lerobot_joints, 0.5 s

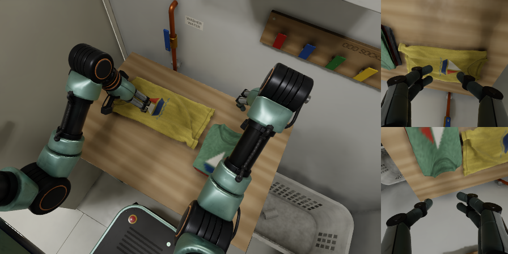R joints 34 -10 92 -5 -109 -79, 617 -163 1042, 29 9 -95, 14 98 13, 46, tips 0 -32 145, 12 31 147, -12 31 147. L joints 10 -9 115 -2 -111 -84, 489 175 973, 22 -10 -97, -9 99 -13, 46, tips 0 32 145, 12 -31 146, -12 -31 146. Torso joints 807. Base. Camera 263 -153 1608, 35 19 -91, 52 -85 2
{"right_j1.pos": 33.6, "right_j2.pos": -10.2, "right_j3.pos": 92.0, "right_j4.pos": -5.1, "right_j5.pos": -108.6, "right_j6.pos": -79.1, "right_grip.pos": 36, "right_thumb_x.pos": 0.0, "right_thumb_y.pos": -31.7, "right_thumb_z.pos": 145.5, "right_index_x.pos": 11.5, "right_index_y.pos": 31.4, "right_index_z.pos": 146.6, "right_middle_x.pos": -11.5, "right_middle_y.pos": 31.5, "right_middle_z.pos": 146.8, "left_j1.pos": 9.9, "left_j2.pos": -8.5, "left_j3.pos": 114.6, "left_j4.pos": -2.4, "left_j5.pos": -111.4, "left_j6.pos": -84.5, "left_grip.pos": 36, "left_thumb_x.pos": 0.0, "left_thumb_y.pos": 32.3, "left_thumb_z.pos": 145.4, "left_index_x.pos": 11.5, "left_index_y.pos": -30.5, "left_index_z.pos": 146.2, "left_middle_x.pos": -11.5, "left_middle_y.pos": -30.5, "left_middle_z.pos": 146.5, "t1.pos": 806.7, "forward.pos": 0.0, "left.pos": 0.0, "turn_left.pos": 0.0}

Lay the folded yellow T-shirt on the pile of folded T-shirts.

{"right_j1.pos": 33.5, "right_j2.pos": -10.5, "right_j3.pos": 92.3, "right_j4.pos": -5.4, "right_j5.pos": -108.7, "right_j6.pos": -79.2, "right_grip.pos": 36, "right_thumb_x.pos": 0.0, "right_thumb_y.pos": -32.4, "right_thumb_z.pos": 145.4, "right_index_x.pos": 11.5, "right_index_y.pos": 31.0, "right_index_z.pos": 146.5, "right_middle_x.pos": -11.5, "right_middle_y.pos": 31.2, "right_middle_z.pos": 146.8, "left_j1.pos": 9.7, "left_j2.pos": -8.3, "left_j3.pos": 114.8, "left_j4.pos": -2.2, "left_j5.pos": -111.5, "left_j6.pos": -84.4, "left_grip.pos": 37, "left_thumb_x.pos": 0.0, "left_thumb_y.pos": 31.9, "left_thumb_z.pos": 145.7, "left_index_x.pos": 11.5, "left_index_y.pos": -30.6, "left_index_z.pos": 146.1, "left_middle_x.pos": -11.5, "left_middle_y.pos": -31.4, "left_middle_z.pos": 146.2, "t1.pos": 806.7, "forward.pos": 11.2, "left.pos": -32.8, "turn_left.pos": -1.1}
